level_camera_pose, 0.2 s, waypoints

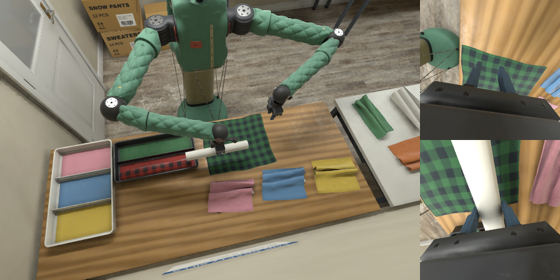R 51 1142 480, 0 100 -1, 22 -1 -98, 48. L 379 1129 705, 0 100 0, 21 0 -98, 36. Base. Camera 1272, 1 90 43, 100 -1 0
R513785370500600499522499402048 L595782426500600500521500402036 B500500500

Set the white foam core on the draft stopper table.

R522787379500600500522500402044 L595783428500600500521500402039
